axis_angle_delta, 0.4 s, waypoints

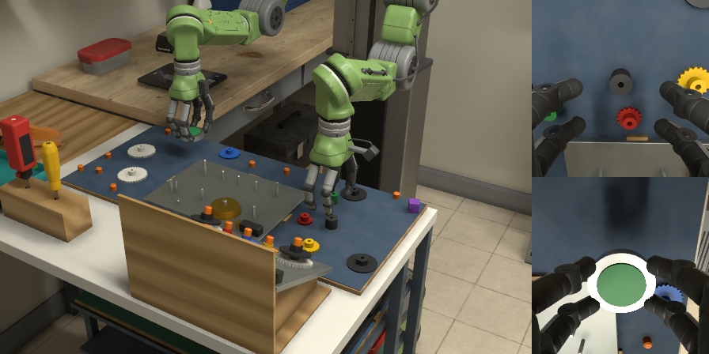R 464 -159 87, 0 0 -100, -99 -12 0, 39, tips 19 -26 146, 18 29 146, -18 28 146, -18 -26 146. L 502 262 80, 0 0 -100, 99 11 0, 62, tips 18 39 146, 18 -39 146, -18 -39 146, -18 39 146. Base. Camera 1470 883 793, -67 -54 -50, -63 78 -1

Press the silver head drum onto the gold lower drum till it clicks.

right position: 8.6 13.8 0.0; rotation: 0.95 -0.24 0.21 0.2; gripper: 2.5; thumb: -0.1 2.7 -1.1; index: 0.0 -3.9 -1.7; middle: 0.0 -3.9 -1.7; ring: 0.0 3.7 -1.7
left position: 0.0 0.0 0.0; gripper: 6.3; thumb: 0.0 0.0 0.0; index: 0.0 -0.1 0.0; middle: 0.0 -0.1 0.0; ring: 0.0 0.0 0.0
base: 0.0 0.0 0.0
